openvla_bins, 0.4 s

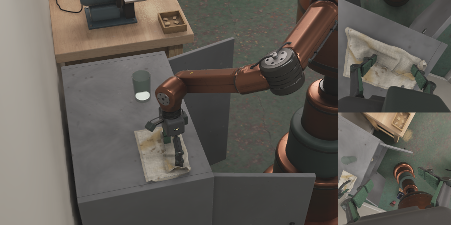R 187 -568 1907, 3 75 66, 53 -57 62, 138. L 13 138 1744, 3 75 66, 32 62 -72, 114. Camera 2177, -3 -75 -67

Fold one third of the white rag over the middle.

128 128 128 128 128 128 255 129 132 127 129 127 128 227
